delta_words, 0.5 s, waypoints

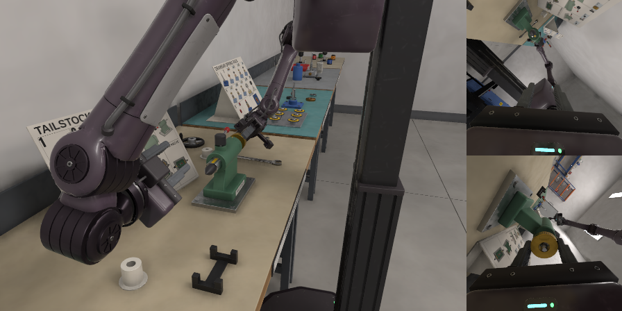R 14 370 1012, -32 0 -95, 67 -70 -23, 52. L -102 224 525, 33 0 94, -67 -71 23, 40. Base. Camera 494, 0 38 92, 100 0 0

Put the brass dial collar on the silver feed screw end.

R left 9 up 1 near 25 tipaway 0 close 10 L right 0 B500500500
